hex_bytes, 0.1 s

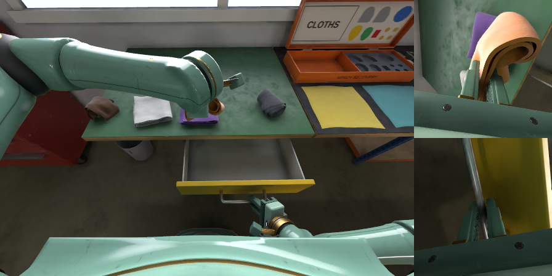R 161 575 100, -31 69 65, -2 -69 72, 12. L -21 307 337, 0 75 66, 1 66 -75, 12. Base. Head 0 57. Camera 1279, 0 84 54, 100 0 0

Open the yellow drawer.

80B7DD7E18168077FCFFF800800800800800800F12800800800800800
